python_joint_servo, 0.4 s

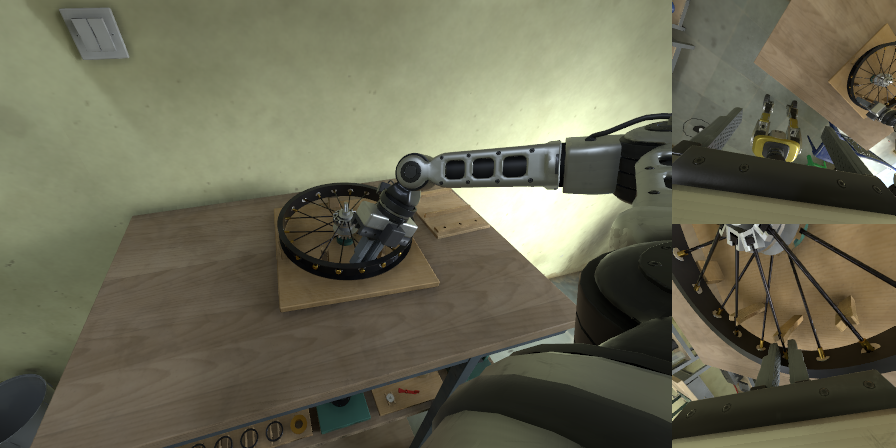R joints 68 83 -89 102 110 -55 30, 395 -353 77, 16 44 -88, -35 -81 -47, 12. L joints 135 12 -91 64 -52 115 -120, 400 47 510, 0 0 -100, 0 -100 0, 110. Torso joints 485. Base. Head -39 39. Camera 106 -55 509, 60 -49 -63, -63 -77 0
right.servo_j([1.194, 1.457, -1.550, 1.774, 1.913, -0.965, 0.524])
right.gripper.move(0.012)
left.servo_j([2.351, 0.204, -1.589, 1.113, -0.904, 2.004, -2.086])
left.gripper.move(0.110)
torso.move(0.485)
base.move(0.000, 0.000, 0.000)
head.move(-0.686, 0.681)

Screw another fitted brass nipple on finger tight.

right.servo_j([1.434, 1.047, -1.720, 1.745, 1.397, -1.626, 1.267])
left.servo_j([2.356, 0.197, -1.589, 1.094, -0.904, 2.014, -2.094])
torso.move(0.481)
head.move(-0.684, 0.680)
